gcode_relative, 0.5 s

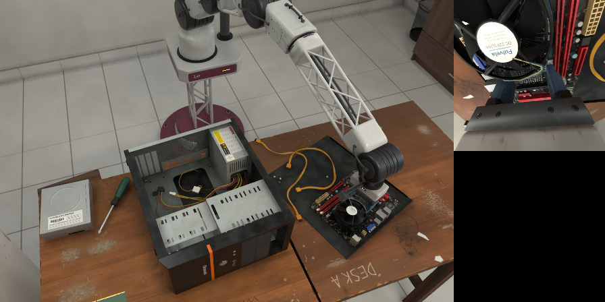R 1194 210 37, 0 0 -100, -94 -34 0, 58. Camera 1664 -393 1034, -61 21 -76, 32 95 0

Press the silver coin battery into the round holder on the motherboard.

G91 G1 X-36.2 Y34.0 Z61.8 A-5.0 B-1.9 C0.1 S53.8
